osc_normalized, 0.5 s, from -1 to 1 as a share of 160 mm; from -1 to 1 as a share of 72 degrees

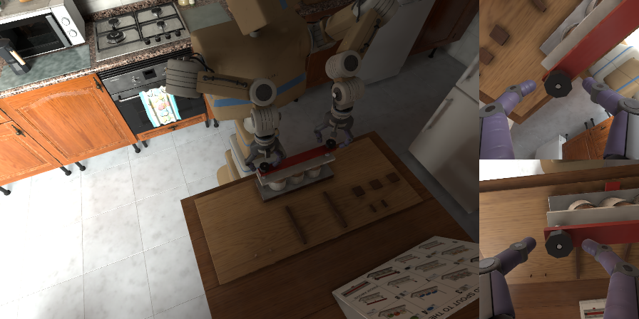R 399 -127 194, 0 0 -100, 13 99 0, 58, tips 0 -38 146, 0 37 146. L 399 129 194, 0 0 -100, -67 -74 0, 58, tips 0 38 146, 0 -37 146. Base. Camera 860 -330 963, -55 14 -82, 35 94 -7

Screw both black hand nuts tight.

[0.000, -0.006, 0.153, 0.000, 0.000, 0.000, 0.08, 0.000, 0.000, 0.000, 0.000, 0.000, 0.000, -0.002, 0.004, 0.157, 0.000, 0.000, 0.000, 0.08, 0.000, 0.000, 0.000, 0.000, 0.000, 0.000, 0.000, 0.000, 0.000]
